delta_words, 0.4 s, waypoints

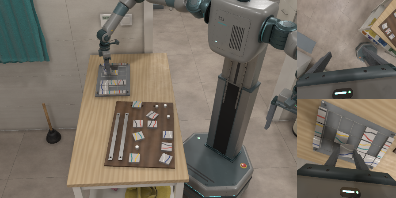R -282 1186 1698, 1 100 -1, 26 -1 -97, 54. L 482 785 724, 0 100 0, -73 0 68, 128. Base. Camera 1262, 0 65 76, 100 0 0

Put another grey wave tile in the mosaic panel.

R left 27 down 20 away 36 tipaway 1 cw 12 close 8 L right 0 B500500500
